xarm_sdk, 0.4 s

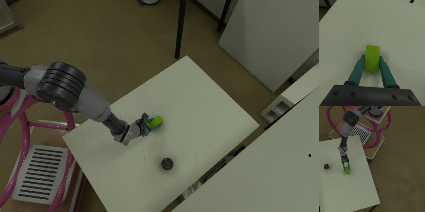R 269 -763 745, 53 -47 -70, -66 -75 0, 38. Camera -139 -837 1828, 43 5 -90, 12 -99 0
arm.set_servo_cartesian([268.8, -763.3, 744.8, -179.8, -45.2, -41.8])
arm.set_gripper_position(408)

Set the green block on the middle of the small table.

arm.set_servo_cartesian([262.6, -770.3, 784.1, -180.2, -45.4, -44.0])
arm.set_gripper_position(0)
